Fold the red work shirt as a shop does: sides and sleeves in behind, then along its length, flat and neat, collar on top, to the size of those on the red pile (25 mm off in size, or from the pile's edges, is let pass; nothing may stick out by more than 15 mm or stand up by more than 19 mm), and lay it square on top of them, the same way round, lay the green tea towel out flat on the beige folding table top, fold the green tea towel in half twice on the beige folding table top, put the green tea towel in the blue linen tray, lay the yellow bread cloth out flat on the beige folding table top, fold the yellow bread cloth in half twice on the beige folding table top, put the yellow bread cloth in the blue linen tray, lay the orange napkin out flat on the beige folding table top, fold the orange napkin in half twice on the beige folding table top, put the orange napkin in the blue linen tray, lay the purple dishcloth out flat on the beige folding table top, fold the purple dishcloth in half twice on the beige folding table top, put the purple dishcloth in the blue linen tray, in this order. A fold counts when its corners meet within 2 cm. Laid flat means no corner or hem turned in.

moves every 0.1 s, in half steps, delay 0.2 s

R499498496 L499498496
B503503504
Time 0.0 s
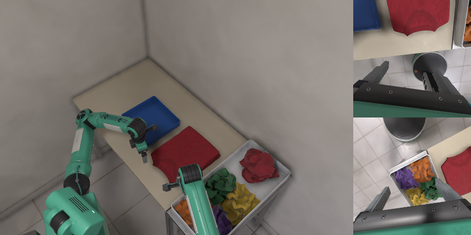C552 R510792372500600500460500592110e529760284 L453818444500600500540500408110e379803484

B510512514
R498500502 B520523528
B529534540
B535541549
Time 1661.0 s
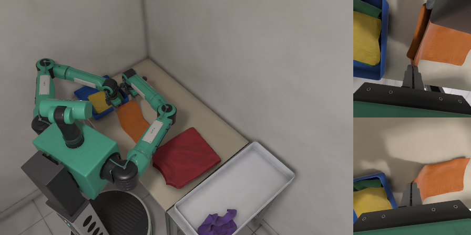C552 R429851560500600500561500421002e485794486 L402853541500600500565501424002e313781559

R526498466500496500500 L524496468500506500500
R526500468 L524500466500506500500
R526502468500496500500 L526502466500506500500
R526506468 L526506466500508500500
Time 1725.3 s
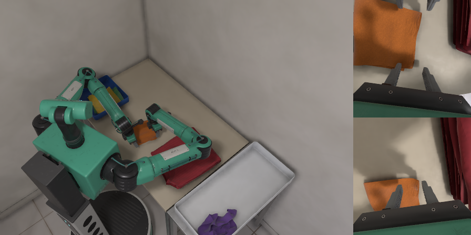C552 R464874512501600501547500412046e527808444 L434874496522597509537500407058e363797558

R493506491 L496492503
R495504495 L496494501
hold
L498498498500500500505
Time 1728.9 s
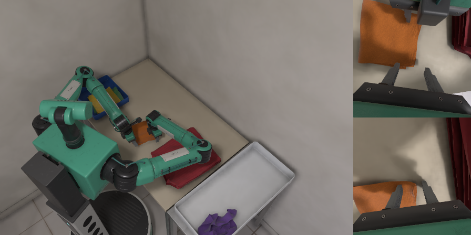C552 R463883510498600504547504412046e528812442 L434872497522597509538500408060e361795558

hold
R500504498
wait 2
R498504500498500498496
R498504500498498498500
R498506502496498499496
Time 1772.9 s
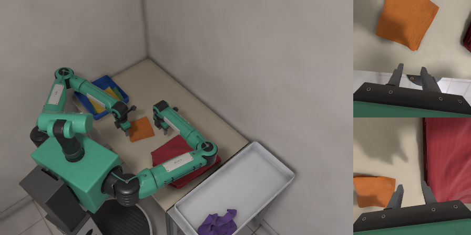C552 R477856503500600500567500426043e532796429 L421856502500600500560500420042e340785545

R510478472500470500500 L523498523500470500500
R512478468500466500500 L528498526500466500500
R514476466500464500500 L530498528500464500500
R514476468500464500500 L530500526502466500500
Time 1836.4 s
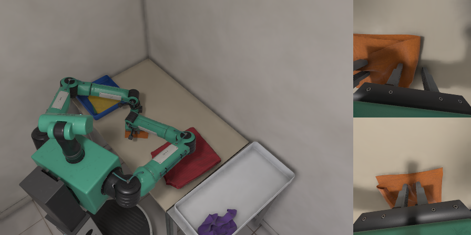C552 R433882519496597524400497496018e509811453 L431883547500600496509504600045e342803544

R504504499
hold
hold
hold
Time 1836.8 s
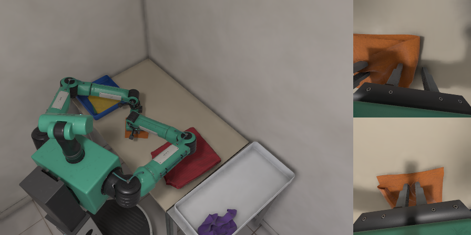C552 R433882519496597523400496496015e510811453 L431883547500600496509504600045e342803544

R504502497500500498496
R506502497499500496500
R506504497499500496494
hold
R506502499500500500497
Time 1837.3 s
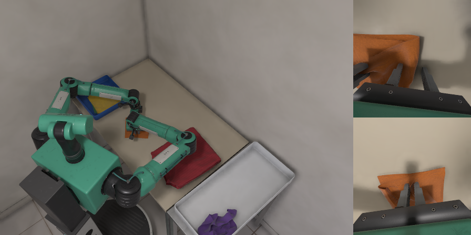C552 R434882519497597523400498496008e510811453 L431883547500600496509504600045e341803544

R508502499
R506502499498500502500
R504502497499500504500
hold
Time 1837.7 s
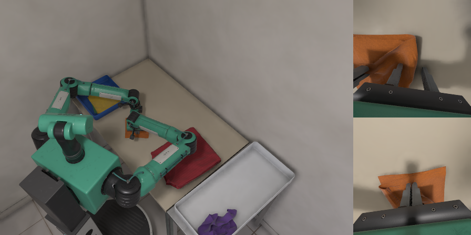C552 R435882519496597522400497496002e510811453 L431883547500600496508504600045e341803544

hold
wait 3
R499500496500502498500
R499498496499502496500
R497494494
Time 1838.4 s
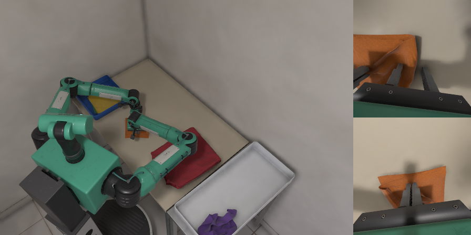C552 R435882519495597522400496496002e511811452 L431883547500600496508504600045e341803544

R497492492501502496500
R495492491501504496500
R493494491499504496500
R491494491500506498500
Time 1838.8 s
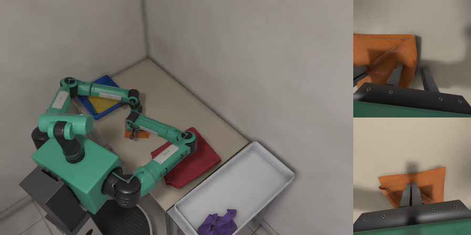C552 R434881518498597523400499498002e510810453 L431883547500600496508504600045e341803544

R491496491500508500495
R491496491500508502500
R490498489500506502500
R490498489500506502500
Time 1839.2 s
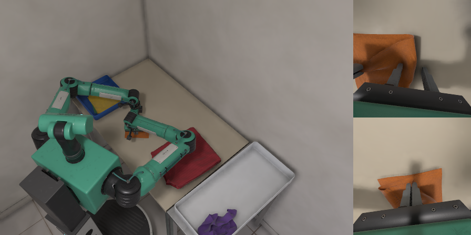C552 R433880517500597523400500501002e509810454 L431883547500600496508504600045e341803544

R490498489500508500500
R490498489500508500500
R490500489498506500500
R493500491498504500500
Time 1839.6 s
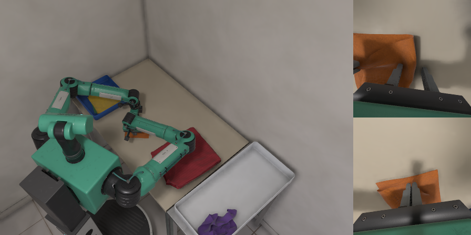C552 R431880515500597523400499506002e508810454 L431883547500600496508504600046e341803544

R495500493498504500500
hold
hold
R501498494
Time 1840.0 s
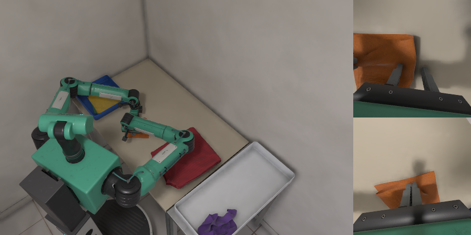C552 R429880514501597523400499510002e507811455 L431883547500600496508504600046e341803544

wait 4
L498508500502500500500
L496506501
L496500503504500499500
L496494503506500501500
R499498494 L499486504508500501500
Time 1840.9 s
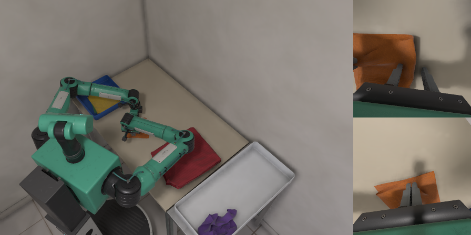C552 R429880514501597523401499510002e507811455 L431883547500600496509504600046e341803544

L499480504
L499476504
L499478504
L501478504
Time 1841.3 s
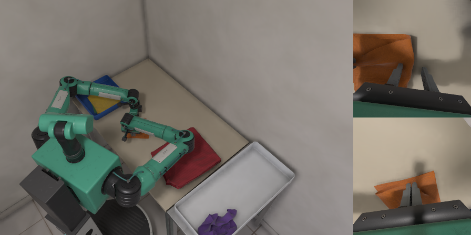C552 R429880514501598522401499510002e507811455 L430880548500600500508500600045e340801544

L501478504
L503478504
L501478504
L501480504
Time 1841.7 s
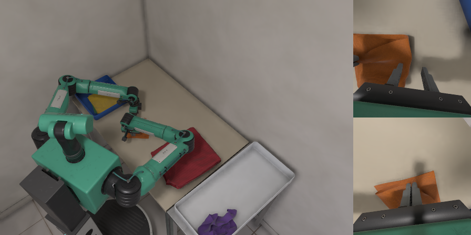C552 R429880514501598522401499510002e507811455 L430876549500600500509500600045e340799544

L500484502
L500488500
hold
L500496498
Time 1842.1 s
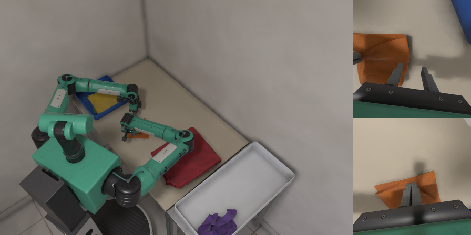C552 R429880514501598522401499510002e507811455 L430873550500600500509500600045e340798544

hold
hold
L500498498
hold
L501498496
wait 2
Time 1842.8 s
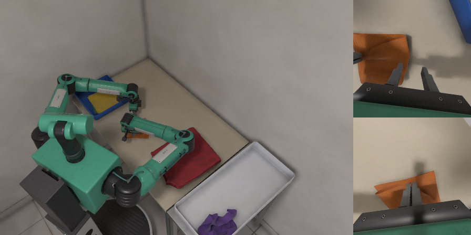C552 R429880514501598522401499510002e507811455 L430872551500600500509500600045e339797544

hold
R497500496
R495500495
R495500493
R495500491
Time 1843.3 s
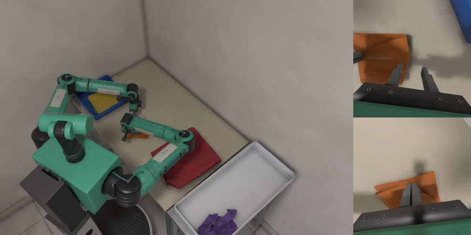C552 R428880514501597522401499510002e507811455 L431872550500600500509500600045e340797544

hold
R497500496
hold
hold
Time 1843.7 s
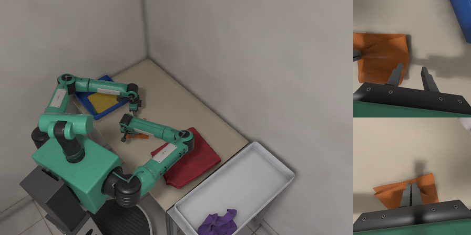C552 R427881513501597522401499510002e507811455 L431872550500600500509500600045e340797544

R500498498502500500514
R495496497
R492496497
R488496498500502500506
R486496498
